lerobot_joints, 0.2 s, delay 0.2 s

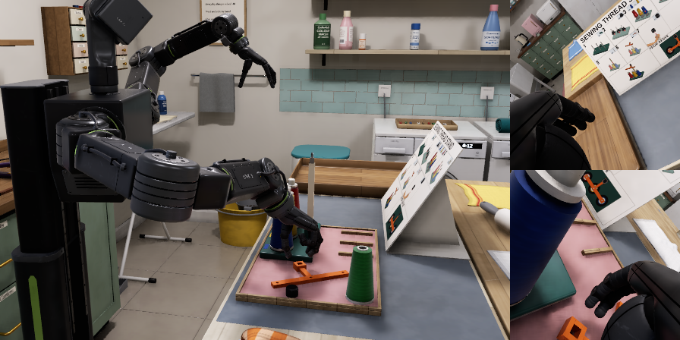R joints 86 53 -100 120 50 -58 60, 501 -142 53, 0 -1 -100, 94 34 0, 35, tips 13 15 104, 20 64 106, 5 63 105, -9 34 56, -18 33 50. L joints 30 113 1 110 109 -76 20, 392 412 366, 0 0 -100, -100 0 0, 81, tips 13 10 103, 18 -89 104, 3 -90 105, -11 -90 102, -24 -88 86. Torso joints 706. Base. Camera 436 -1171 500, -3 97 -25, 100 3 0
{"right_j1.pos": 86.0, "right_j2.pos": 53.1, "right_j3.pos": -99.8, "right_j4.pos": 119.5, "right_j5.pos": 49.5, "right_j6.pos": -57.7, "right_j7.pos": 59.5, "right_grip.pos": 44, "right_thumb_x.pos": 12.9, "right_thumb_y.pos": 15.4, "right_thumb_z.pos": 104.0, "right_index_x.pos": 20.1, "right_index_y.pos": 63.7, "right_index_z.pos": 105.5, "right_middle_x.pos": 5.4, "right_middle_y.pos": 62.5, "right_middle_z.pos": 105.2, "right_ring_x.pos": -8.7, "right_ring_y.pos": 33.9, "right_ring_z.pos": 55.5, "right_little_x.pos": -18.4, "right_little_y.pos": 33.2, "right_little_z.pos": 49.8, "left_j1.pos": 30.1, "left_j2.pos": 112.7, "left_j3.pos": 0.8, "left_j4.pos": 110.3, "left_j5.pos": 109.3, "left_j6.pos": -76.4, "left_j7.pos": 19.6, "left_grip.pos": 100, "left_thumb_x.pos": 12.6, "left_thumb_y.pos": 10.4, "left_thumb_z.pos": 103.3, "left_index_x.pos": 17.8, "left_index_y.pos": -89.1, "left_index_z.pos": 104.2, "left_middle_x.pos": 3.4, "left_middle_y.pos": -89.6, "left_middle_z.pos": 105.2, "left_ring_x.pos": -10.6, "left_ring_y.pos": -90.1, "left_ring_z.pos": 102.1, "left_little_x.pos": -23.7, "left_little_y.pos": -87.9, "left_little_z.pos": 85.7, "t1.pos": 705.5, "forward.pos": 0.0, "left.pos": 0.0, "turn_left.pos": 0.0}

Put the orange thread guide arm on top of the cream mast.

{"right_j1.pos": 85.1, "right_j2.pos": 52.8, "right_j3.pos": -100.1, "right_j4.pos": 118.9, "right_j5.pos": 48.5, "right_j6.pos": -57.1, "right_j7.pos": 59.8, "right_grip.pos": 43, "right_thumb_x.pos": 12.7, "right_thumb_y.pos": 15.3, "right_thumb_z.pos": 104.1, "right_index_x.pos": 20.0, "right_index_y.pos": 63.4, "right_index_z.pos": 105.5, "right_middle_x.pos": 5.4, "right_middle_y.pos": 62.6, "right_middle_z.pos": 105.2, "right_ring_x.pos": -8.7, "right_ring_y.pos": 33.9, "right_ring_z.pos": 55.6, "right_little_x.pos": -18.2, "right_little_y.pos": 33.2, "right_little_z.pos": 49.9, "left_j1.pos": 30.1, "left_j2.pos": 112.7, "left_j3.pos": 0.8, "left_j4.pos": 110.3, "left_j5.pos": 109.3, "left_j6.pos": -76.4, "left_j7.pos": 19.6, "left_grip.pos": 100, "left_thumb_x.pos": 12.6, "left_thumb_y.pos": 10.4, "left_thumb_z.pos": 103.3, "left_index_x.pos": 17.8, "left_index_y.pos": -89.1, "left_index_z.pos": 104.2, "left_middle_x.pos": 3.3, "left_middle_y.pos": -89.6, "left_middle_z.pos": 105.2, "left_ring_x.pos": -10.6, "left_ring_y.pos": -90.1, "left_ring_z.pos": 102.1, "left_little_x.pos": -23.7, "left_little_y.pos": -87.9, "left_little_z.pos": 85.7, "t1.pos": 705.5, "forward.pos": -0.1, "left.pos": 0.0, "turn_left.pos": 0.0}
